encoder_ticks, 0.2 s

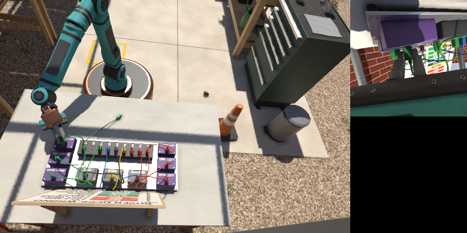R joints 12 4 115 83 44 -107, 794 -3 909, 72 55 -42, -62 79 -1, 16. Camera 1151 457 1889, -53 4 -85, -15 98 14
2189,2090,3358,2988,2554,827,16

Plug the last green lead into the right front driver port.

2188,2092,3353,2973,2558,841,31
